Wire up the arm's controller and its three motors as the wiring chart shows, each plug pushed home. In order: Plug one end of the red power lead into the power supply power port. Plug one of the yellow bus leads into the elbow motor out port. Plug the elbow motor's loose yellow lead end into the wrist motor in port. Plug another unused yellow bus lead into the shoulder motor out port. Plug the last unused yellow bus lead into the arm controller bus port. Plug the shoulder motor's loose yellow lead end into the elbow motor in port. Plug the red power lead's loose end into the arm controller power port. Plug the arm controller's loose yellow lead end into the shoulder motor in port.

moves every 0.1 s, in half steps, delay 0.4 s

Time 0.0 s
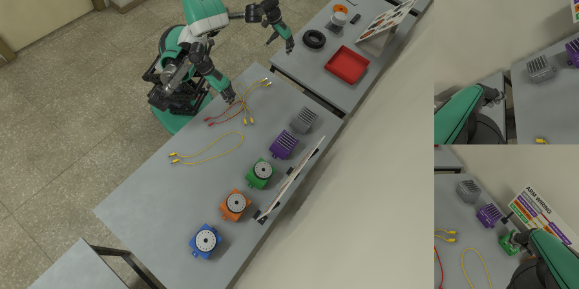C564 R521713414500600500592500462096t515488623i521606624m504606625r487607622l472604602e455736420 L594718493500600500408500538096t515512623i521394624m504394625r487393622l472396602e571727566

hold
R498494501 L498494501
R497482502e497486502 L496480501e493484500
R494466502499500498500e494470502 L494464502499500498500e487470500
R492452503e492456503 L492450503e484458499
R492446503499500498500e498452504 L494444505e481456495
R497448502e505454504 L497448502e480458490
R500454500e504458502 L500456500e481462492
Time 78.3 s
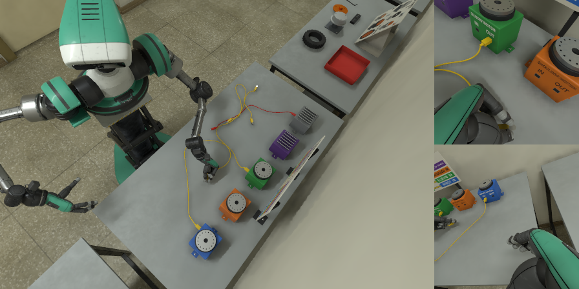C564 R389753314551557565561529426096t515488623i521606624m504606625r487607622l472604602e296711366 L514790341488573433410463476000t507467626i517449625m507455563r490457556l478458551e501761451

Lt501498500i500501500r500500499
L500504500t500501500i499499500r500500499
Lt500501500i499498501
Lt500501500i499497501
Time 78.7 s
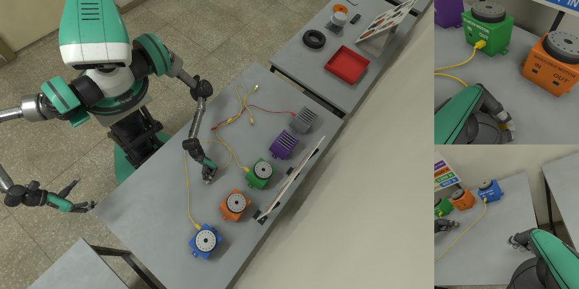C564 R389753314551557565561529426096t515488623i521606624m504606625r487607622l472604602e296711366 L514795342492575434405475483000t507467626i518450625m507455563r490457556l478458551e501761454

Lt501501500
Lt503504499i499491500m500501503r500502502l500501501
Lt506507498i498484499m500501506r500501504l500501503
Lt506507499i498479497r500503504l501503504
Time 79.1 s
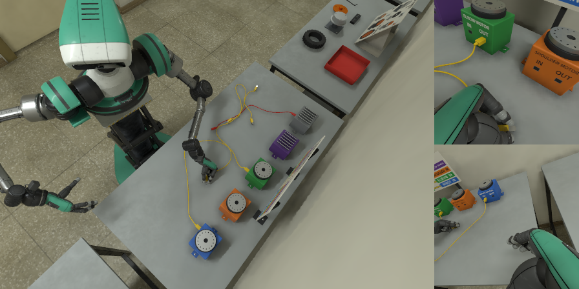C564 R389753314551557565561529426096t515488623i521606624m504606625r487607622l472604602e296711366 L514797342492575434405475483003t506469626i517449625m507455563r490457556l478458551e501762454

Lt505504499i499480497m499500504r500501506l501501505
L501502502t503499500i499484498m499499503r500501503
Li499489500m500501505r500500502l500501503
Li499493502r500500502l500501502
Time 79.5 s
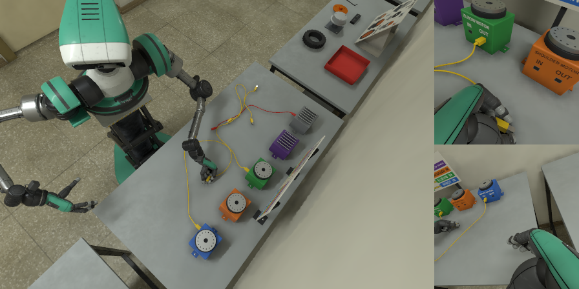C564 R389753314551557565561529426096t515488623i521606624m504606625r487607622l472604602e296711366 L514797342492574434405475483011t511474625i516440625m507456567r490458559l478459553e501762454

Li498495503m500501503l500500502
Li498497503r500500502
Li498497503r500500502l500500501
Li499498502
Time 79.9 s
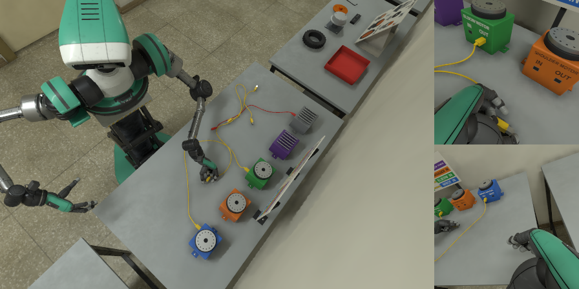C564 R389753314551557565561529426096t515488623i521606624m504606625r487607622l472604602e296711366 L513797342492574434405475483018t515475624i515427622m506456572r490460563l479461557e501762454

Li499498502
Li499498502
Li499498502
Li499498501
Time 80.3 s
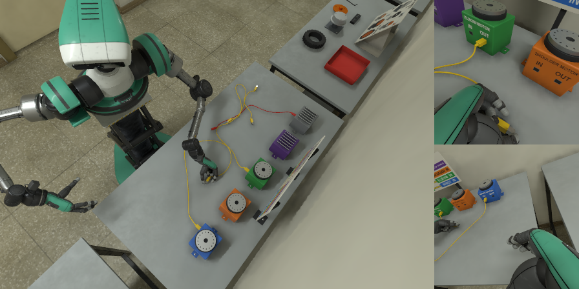C564 R389753314551557565561529426096t515488623i521606624m504606625r487607622l472604602e296711366 L514796342493574434405475483017t515474624i515429625m506457574r490460565l478461559e501761454

hold
Li499498500
hold
L498504501i499499500
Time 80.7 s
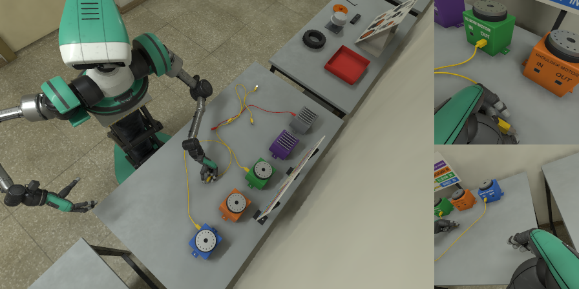C564 R389753314551557565561529426096t515488623i521606624m504606625r487607622l472604602e296711366 L514796342493574434405476482016t515474624i515431626m506457574r490460566l478461559e501761454

L498490514
L499476526
L502468529i499501500
L503474523i500502499
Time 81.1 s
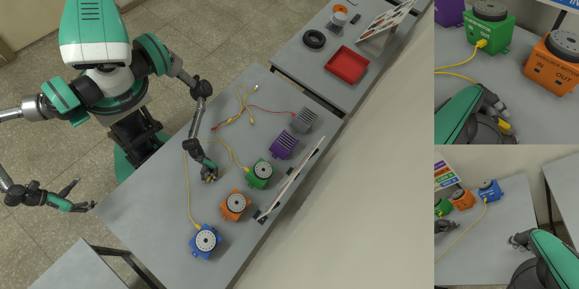C564 R389753314551557565561529426096t515488623i521606624m504606625r487607622l472604602e296711366 L514796342493574434405476482015t515474624i515431626m506457574r490460566l478461559e501761454

L501486512
hold
hold
hold
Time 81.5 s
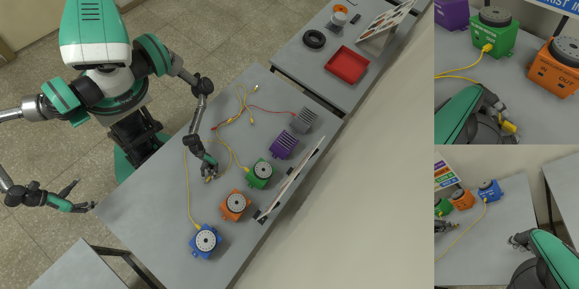C564 R389753314551557565561529426096t515488623i521606624m504606625r487607622l472604602e296711366 L514793346493575434405475482016t515474624i514430626m506457574r490460566l478461559e502760458

L502498503501516494500
L505498506503530490500
L509500508506538488500
L506500505504538489500e521474527
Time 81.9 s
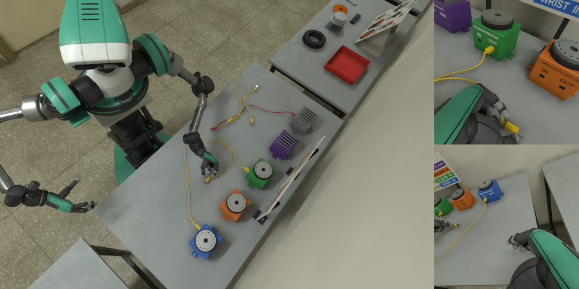C564 R389753314551557565561529426096t515488623i521606624m504606625r487607622l472604602e296711366 L514791348492575434405475482015t515474624i515432625m506457574r490460566l478461559e503760459

L506502501503538488500e519474525
L504506499502538486500
L503508498500538487500
L500510497500538487500
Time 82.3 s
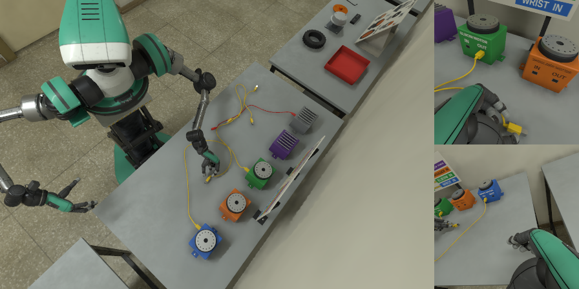C564 R389753314551557565561529426096t515488623i521606624m504606625r487607622l472604602e296711366 L515791349485577438402481501015t515474624i515432625m506457574r490460566l478461559e505757463

L499508496499538488500
L502508496499536488500
L502508493497536487500
L501512494497534490500t500497500i500502500
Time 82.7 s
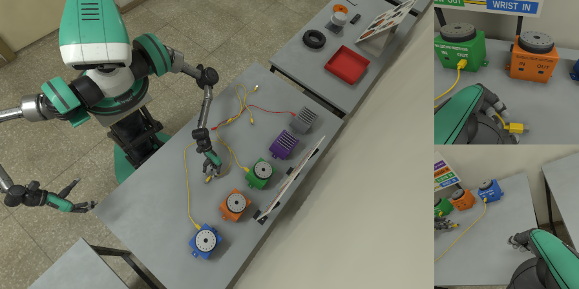C564 R389753314551557565561529426096t515488623i521606624m504606625r487607622l472604602e296711366 L515792349477579444403489524015t515474624i515432625m506457574r490460566l478461559e508753467

L498516491498522494500t500495500i500504500
L497520490
L494516492t500495500i500504500
Lt500496500i500504500
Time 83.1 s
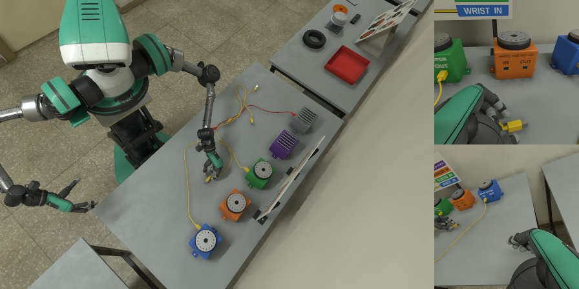C564 R389753314551557565561529426096t515488623i521606624m504606625r487607622l472604602e296711366 L515795348470582451414499551015t515474624i515432625m506457574r490460566l478461559e510750469

Lt500496500i501504500
Lt500495500i501505500
Lt499495500i500505500
L502500499t499495500i500505500
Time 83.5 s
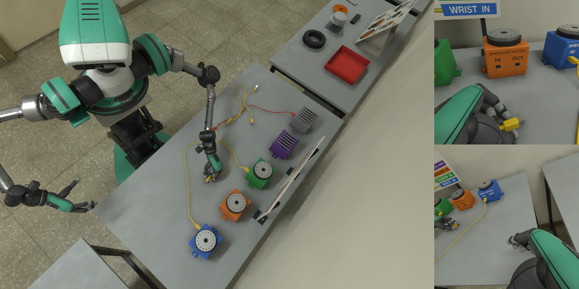C564 R389753314551557565561529426096t515488623i521606624m504606625r487607622l472604602e296711366 L514797346468582452418500557007t515469624i515436625m506457574r490460566l478461559e510750468

L502490499t499496499i500503499
L502478499t500490496i502509497m500500498r500500498l501499499e507486500
L502460499502494503500t501484494i502514494m500500497r500500497l501499497
L500448497506490508500t501491497i501509497
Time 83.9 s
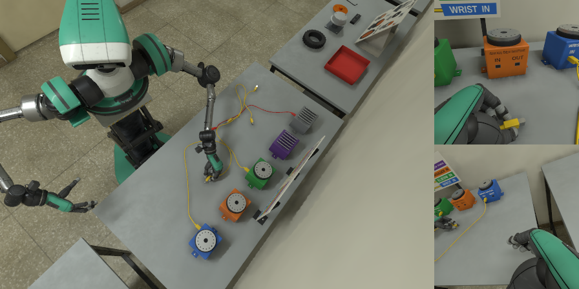C564 R389753314551557565561529426096t515488623i521606624m504606625r487607622l472604602e296711366 L514797346467582452418500557002t516465625i516441626m506457574r490460566l478461559e510750468

L499438488509484515500t501493498i501507498m500500497r500500497l501500497
L501436479510480520500m500500497r500500497l500500498
L504442472511478521500t501492497i501508497m500500497l500500498
L505452474510480520500t501490497i502510497m500500497r500500497l500500498
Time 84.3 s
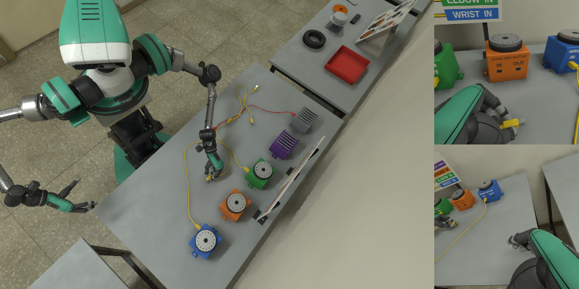C564 R389753314551557565561529426096t515488623i521606624m504606625r487607622l472604602e296711366 L515793346468582452417499555000t515464624i516442625m506456573r490460564l479461558e511748468

L502470483507488512500t500493498i501507498m500500497l500499498
Lt501492498m500500497r500499497l500499498
Lt501493498m500500497l500499498
hold
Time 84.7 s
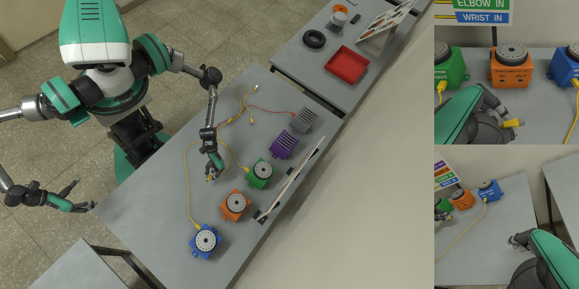C564 R389753314551557565561529426096t515488623i521606624m504606625r487607622l472604602e296711366 L515780342463580453411483542000t516464624i516442625m506456569r490460561l479460555e513746462

Lm500499498r499499499l500499499
L500500497502494506500
L501502494507484515500
L503504490508476524500
